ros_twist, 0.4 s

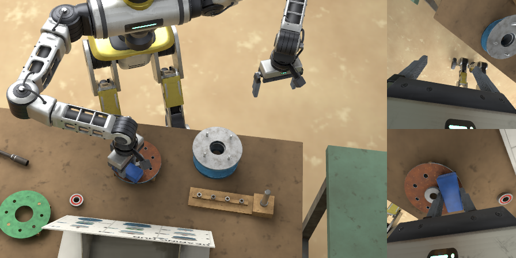R 462 -141 854, 0 0 -100, 65 -76 0, 39. L 390 327 999, 0 0 -100, 0 -100 0, 110. Base. Camera 1332 -287 2466, -50 20 -84, 28 96 6

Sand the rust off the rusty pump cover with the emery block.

right_twist: {linear: {x: 0.000, y: 0.000, z: -0.007}, angular: {x: 0.00, y: 0.00, z: 0.00}}
right_gripper: {position: 0.029}
left_twist: {linear: {x: 0.000, y: 0.000, z: 0.000}, angular: {x: 0.00, y: 0.00, z: 0.00}}
left_gripper: {position: 0.110}
cmd_vel: {linear: {x: 0.000, y: 0.000}, angular: {z: 0.000}}
